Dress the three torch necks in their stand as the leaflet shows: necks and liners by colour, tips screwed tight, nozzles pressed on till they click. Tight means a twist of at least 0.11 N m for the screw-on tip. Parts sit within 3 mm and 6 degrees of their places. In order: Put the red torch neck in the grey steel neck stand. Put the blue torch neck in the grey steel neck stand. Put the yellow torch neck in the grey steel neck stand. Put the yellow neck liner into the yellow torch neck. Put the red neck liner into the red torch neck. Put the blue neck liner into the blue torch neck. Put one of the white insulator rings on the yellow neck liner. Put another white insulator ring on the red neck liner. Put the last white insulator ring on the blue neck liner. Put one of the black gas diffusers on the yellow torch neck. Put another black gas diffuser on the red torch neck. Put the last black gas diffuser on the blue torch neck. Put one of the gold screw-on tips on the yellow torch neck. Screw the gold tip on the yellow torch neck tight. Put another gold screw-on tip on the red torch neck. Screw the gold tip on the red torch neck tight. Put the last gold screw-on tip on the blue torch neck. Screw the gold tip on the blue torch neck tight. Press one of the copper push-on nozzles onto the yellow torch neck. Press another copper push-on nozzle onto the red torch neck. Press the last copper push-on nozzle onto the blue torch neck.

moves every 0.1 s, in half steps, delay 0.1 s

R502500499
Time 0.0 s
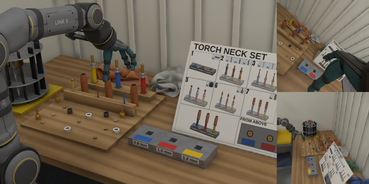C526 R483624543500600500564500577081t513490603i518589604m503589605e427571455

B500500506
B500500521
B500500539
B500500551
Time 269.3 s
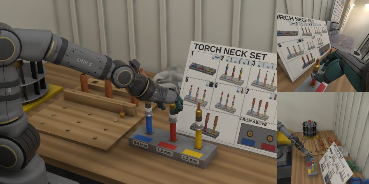C526 R518658551515584552596500472020t513518604i518560605m504541598e420586506

Rm500490490
Rm500494493
hold
hold
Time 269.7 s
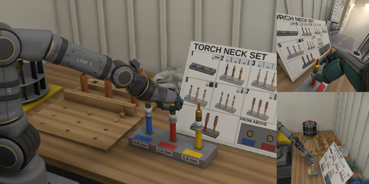C526 R518658551515584552596500472016t513518604i518560605m504531588e420586506

hold
hold
hold
R501502502
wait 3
R502500499
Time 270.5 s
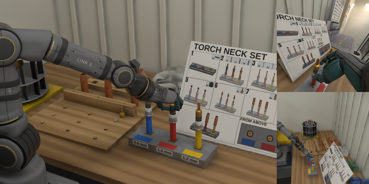C526 R518658551515584552596500472016t513518604i518560605m504531588e420586506

hold
R502500501
R503500510
R505500519
R506500523
R508500523
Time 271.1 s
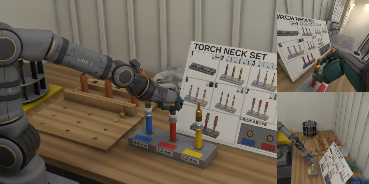C526 R519658553515584552596500472016t513518604i518560605m504531588e421587506

hold
hold
hold
hold
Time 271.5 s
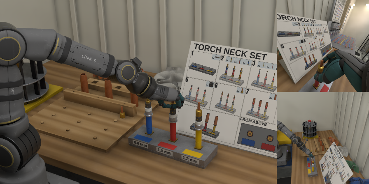C526 R520658555515584552596500472016t513518604i518560605m504531588e422587506

hold
Rt501508500i500494500
Rt503523497i500486498
Ri500484497
Rt502516497i500484495
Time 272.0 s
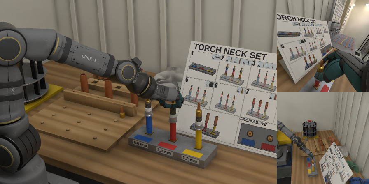C526 R520658555515584552596500472001t514528604i518553605m504531588e422587506

Rt502521494i499482493
Rt502527490
Rt502530487m500501501
Rt502530485i498482492
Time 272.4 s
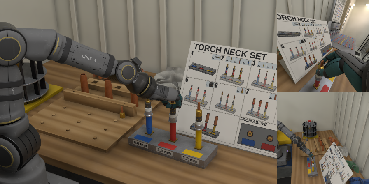C526 R519658555515584552596500472000t515532605i519553605m504532588e422587506

Rt501529486
Rm500499500
hold
hold
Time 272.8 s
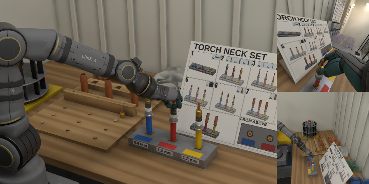C526 R519658555515584552596500472000t515534605i521553605m504533589e422587506

hold
R501500502500516500500
R499498502500534500500e483502530
R499498502500552500500
